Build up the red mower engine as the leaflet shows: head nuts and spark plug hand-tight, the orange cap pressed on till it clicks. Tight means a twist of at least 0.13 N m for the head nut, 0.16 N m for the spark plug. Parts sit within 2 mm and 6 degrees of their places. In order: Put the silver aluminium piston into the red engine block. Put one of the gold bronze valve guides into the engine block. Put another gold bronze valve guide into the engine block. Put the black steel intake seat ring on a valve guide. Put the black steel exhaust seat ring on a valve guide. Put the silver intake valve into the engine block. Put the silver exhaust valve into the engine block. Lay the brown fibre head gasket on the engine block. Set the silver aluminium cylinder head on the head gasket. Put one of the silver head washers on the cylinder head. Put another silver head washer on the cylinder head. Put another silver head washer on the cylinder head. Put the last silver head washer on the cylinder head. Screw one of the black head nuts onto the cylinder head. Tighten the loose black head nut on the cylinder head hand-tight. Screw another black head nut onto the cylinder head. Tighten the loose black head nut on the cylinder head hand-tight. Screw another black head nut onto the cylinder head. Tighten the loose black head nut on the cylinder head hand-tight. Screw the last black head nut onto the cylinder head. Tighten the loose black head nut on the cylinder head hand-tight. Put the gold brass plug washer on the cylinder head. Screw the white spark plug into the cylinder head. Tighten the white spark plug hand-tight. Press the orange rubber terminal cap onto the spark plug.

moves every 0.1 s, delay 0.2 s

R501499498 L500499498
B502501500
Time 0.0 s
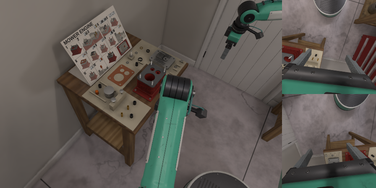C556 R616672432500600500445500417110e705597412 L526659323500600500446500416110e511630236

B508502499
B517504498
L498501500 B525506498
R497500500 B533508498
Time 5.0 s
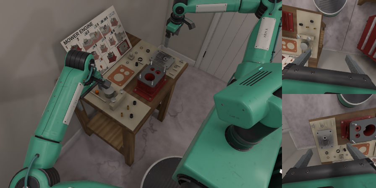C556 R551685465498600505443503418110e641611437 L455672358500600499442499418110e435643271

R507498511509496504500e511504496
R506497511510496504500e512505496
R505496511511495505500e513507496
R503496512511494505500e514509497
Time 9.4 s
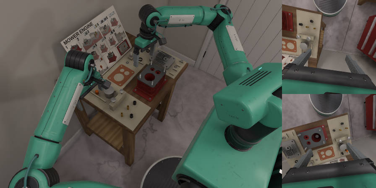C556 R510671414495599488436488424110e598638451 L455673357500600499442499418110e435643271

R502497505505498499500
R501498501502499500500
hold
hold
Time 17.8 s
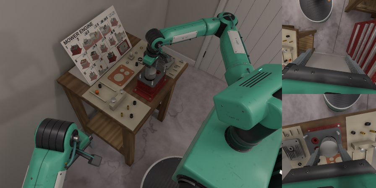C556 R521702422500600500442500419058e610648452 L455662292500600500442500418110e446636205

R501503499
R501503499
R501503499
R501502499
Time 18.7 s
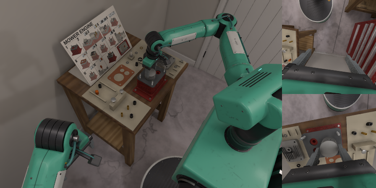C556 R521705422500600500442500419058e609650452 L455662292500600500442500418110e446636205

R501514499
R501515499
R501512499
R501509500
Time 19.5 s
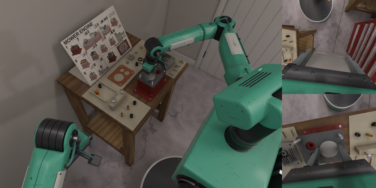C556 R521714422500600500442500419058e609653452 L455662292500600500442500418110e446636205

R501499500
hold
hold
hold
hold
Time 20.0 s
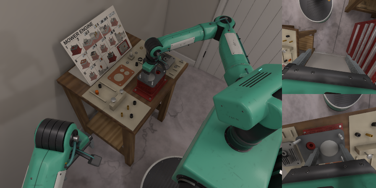C556 R521714422501600500442500419066e609653452 L455662292500600500442500418110e446636205

hold
R500499499
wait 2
R501500499
hold
R501498499
R501493499
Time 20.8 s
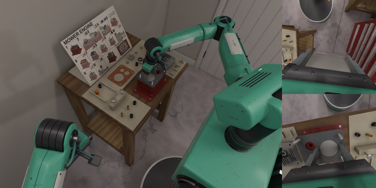C556 R521714422501600500442500419066e609653452 L455662292500600500442500418110e446636205

R499488498500500500460
R491488488
R481493475e470494499
R471500463
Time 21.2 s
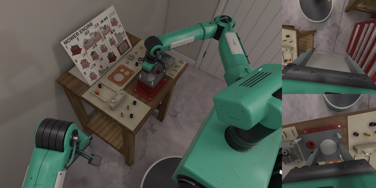C556 R520711421500600500441500419053e609653452 L455662292500600500442500418110e446636205

R465506457
R464514456
R465521457500500501500
R468527460
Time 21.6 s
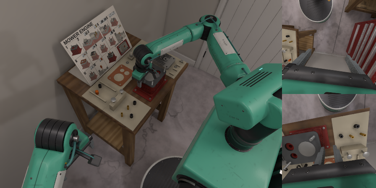C556 R507712404501600500442501419026e590652451 L455662292500600499442500418110e446636205

R472531463
R480528474e469514487
R489522485
R496512494
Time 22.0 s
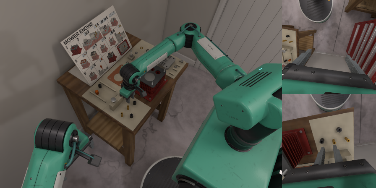C556 R493725388501600500442501419026e568659445 L455662292500600500442500418110e446636205

hold
hold
hold
hold
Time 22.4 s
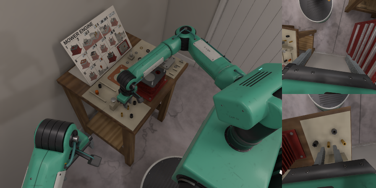C556 R491729385500600500442500419026e563662442 L455662292500600500442500418110e446636204

hold
hold
R502499501
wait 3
R501505500
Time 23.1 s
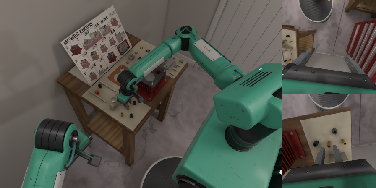C556 R491729385500600500442500419026e564661442 L455662292500600500442500418110e446636204

R501510499
R502510499
R502508500
R501505500
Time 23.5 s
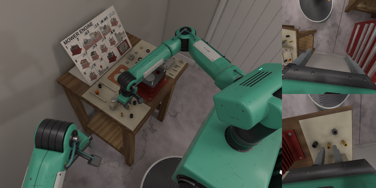C556 R491732385500600500442500419026e563663442 L455662292500600500442500418110e446636204

R501503500
hold
hold
R501499500500500500474
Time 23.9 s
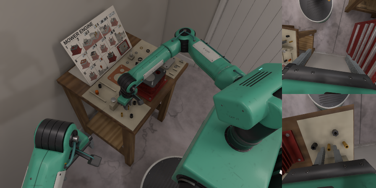C556 R491735385500600500442500419026e563664442 L455662292500600500442500418110e446636204

hold
hold
hold
hold
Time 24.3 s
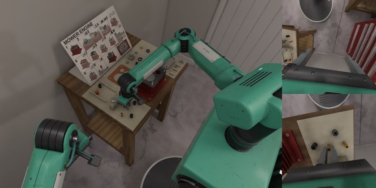C556 R491735385500600500442500419011e563664442 L455662292500600500442500418110e446636204

hold
R501492500
R501486500
R501486500
R503487502
R512478515
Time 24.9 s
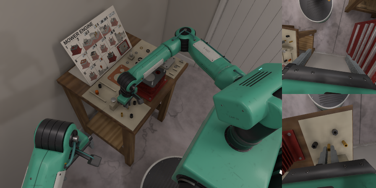C556 R491732385500600500442500419011e563663442 L455662292500600500442500418110e446636204

R521466529
R526462536
R528464539
R530468542
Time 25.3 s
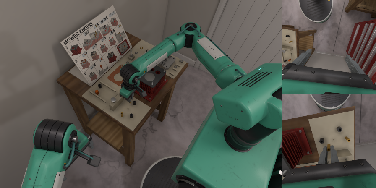C556 R494724390500600500442500419011e571658446 L455662292501600500442500418110e446636204

R530473543e546485509 Le499501502
R532481546
R534489548
R534495548
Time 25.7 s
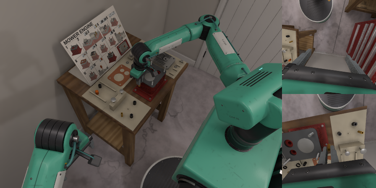C556 R508708410500600500442500419011e592650451 L455662292500600500442500418110e446636204

R532499546
R523504533
R514508519
R507506509
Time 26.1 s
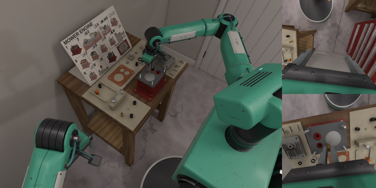C556 R522705431500600499442499419011e613650452 L455662292500600500442500418110e446636205

hold
hold
hold
hold
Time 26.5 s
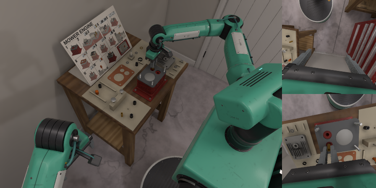C556 R526708437500600500442500419011e618651452 L455662292500600500442500418110e446636205

hold
R500499498
hold
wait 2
R501501500
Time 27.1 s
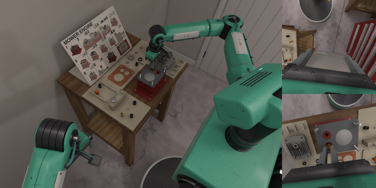C556 R526708436500600500442500419011e617651452 L455662292500600500442500418110e446636205

R500503500
R500504500
R500503499
R501503499
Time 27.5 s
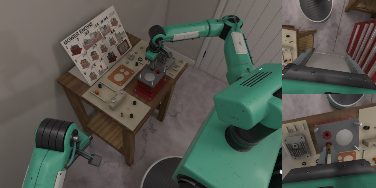C556 R525709437500600500442500419011e617652452 L455662292500600500442500418110e446636205

R501503499e499499501
Re498498501
hold
hold
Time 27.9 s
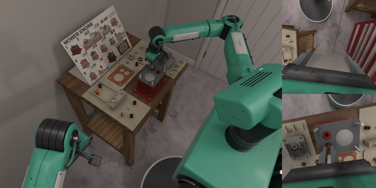C556 R525710436500600500442500419011e617652452 L455662292500600500442500418110e446636205

R501501500
R501500500
R502500499
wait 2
R501500500
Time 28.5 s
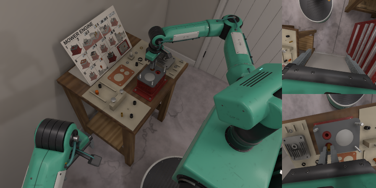C556 R525710436500600500442500419011e617651452 L455662292500600500442500418110e446636205

R501501500
hold
R500500499
hold
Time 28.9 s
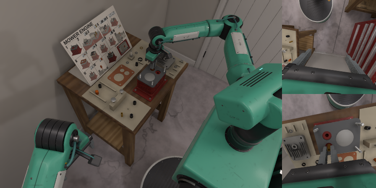C556 R525710437500600500442500419011e617651452 L455662292500600500442500418110e446636205

R501499499
hold
R501500499
R501504499
R501507499
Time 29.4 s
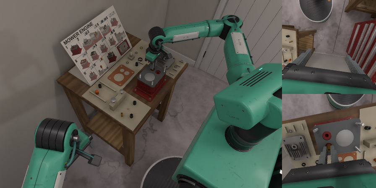C556 R525710436500600500442500419011e617652452 L455662292500600500442500418110e446636205

R501507499
R501506499
R501504499
R501501499500500500515
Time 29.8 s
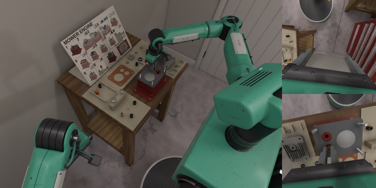C556 R525713436500600500442500419011e617652452 L455662292500600500442500418110e446636205

R501500499500500500507
hold
hold
hold
